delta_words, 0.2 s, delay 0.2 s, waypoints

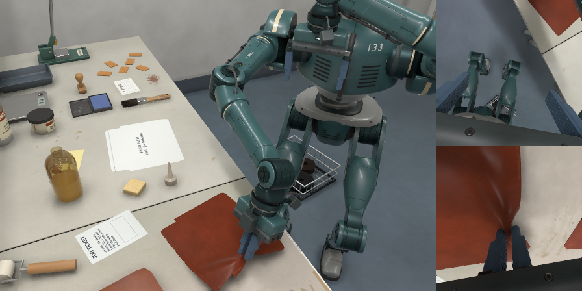R 70 718 549, -25 94 -21, 63 -1 -78, 9. L 226 416 808, 0 100 0, -94 0 35, 110. Camera 1508, 0 60 80, 100 -1 0

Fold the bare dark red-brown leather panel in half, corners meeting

R left 29 up 38 away 37 tipaway 1 close 1 L right 0
